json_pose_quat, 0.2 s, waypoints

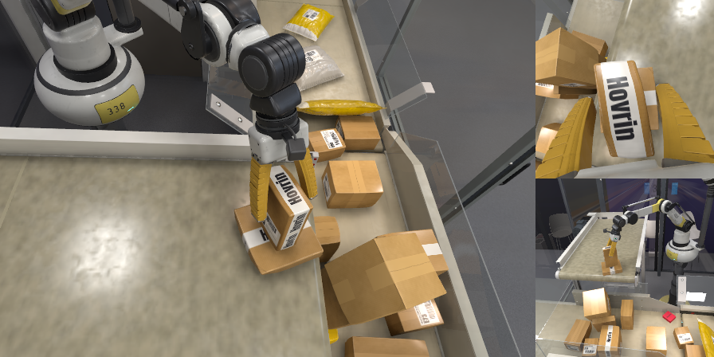R 853 -41 620, 39 -13 -91, -32 -95 0, 87. Camera 985 -318 1171, -30 45 -84, 73 67 10
{"arm": {"position": [0.853, -0.041, 0.620], "rotation": [0.034, 0.965, -0.160, 0.206], "gripper": 0.087}}

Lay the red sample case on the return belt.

{"arm": {"position": [0.852, -0.040, 0.621], "rotation": [0.035, 0.966, -0.156, 0.203]}}
